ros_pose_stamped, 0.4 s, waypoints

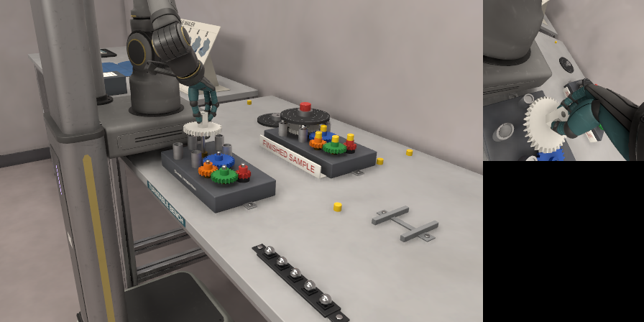R 103 -198 142, 0 -1 -100, 92 40 0, 16, tips 12 24 104, 17 55 105, 3 51 105. Base. Camera -338 -1098 457, 48 78 -40, 85 -52 0
pose: {position: {x: 0.1027, y: -0.1976, z: 0.1420}, orientation: {x: 0.547, y: 0.837, z: -0.002, w: 0.002}}
gripper: {position: 0.0164}
thumb: {thumb_x: 0.0117, thumb_y: 0.0240, thumb_z: 0.1042}
index: {index_x: 0.0173, index_y: 0.0546, index_z: 0.1050}
middle: {middle_x: 0.0028, middle_y: 0.0513, middle_z: 0.1053}
base: {forward: 0.0000, left: 0.0000, turn_left: 0.000}

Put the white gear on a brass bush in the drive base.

pose: {position: {x: 0.1029, y: -0.1974, z: 0.1321}, orientation: {x: 0.548, y: 0.837, z: -0.002, w: 0.002}}
gripper: {position: 0.0018}
thumb: {thumb_x: 0.0134, thumb_y: 0.0398, thumb_z: 0.0993}
index: {index_x: 0.0167, index_y: 0.0426, index_z: 0.1011}
middle: {middle_x: 0.0033, middle_y: 0.0479, middle_z: 0.1040}
base: {forward: 0.0001, left: 0.0000, turn_left: 0.000}
